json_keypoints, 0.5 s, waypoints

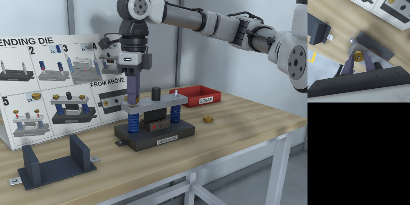R 612 180 847, 0 0 -100, 71 -70 0, 29. Base. Camera 1 538 1061, 78 -54 -31, -56 -83 2
{"arm": {"points": [612.5, 179.9, 967.2, 595.0, 196.8, 847.2, 629.9, 162.4, 847.2]}, "base": [0.0, 0.0, 0.000]}

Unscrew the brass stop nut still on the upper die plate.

{"arm": {"points": [612.2, 179.9, 966.4, 582.6, 191.6, 846.4, 642.0, 167.7, 846.4]}, "base": [-0.4, 0.4, 0.000]}
